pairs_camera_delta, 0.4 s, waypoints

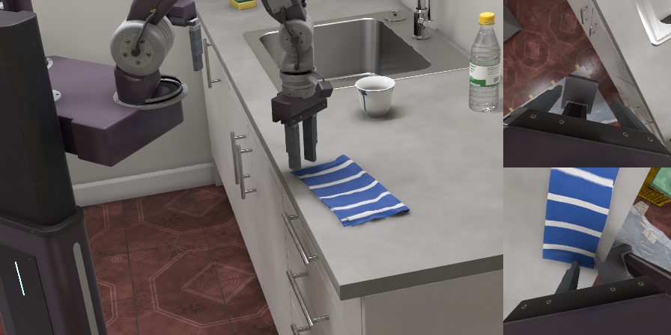R 101 -17 1661, 7 89 45, -68 38 -63, 36. L -173 -247 1951, 8 89 46, 83 19 -52, 110. Camera 787, -9 -89 -46

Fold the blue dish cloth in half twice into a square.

R: position x=+10 y=-4 z=+1 rotation rx=-2.1 ry=-25.2 rz=-12.7 | L: position x=+0 y=+0 z=+0 rotation rx=+0.0 ry=+0.0 rz=-0.1
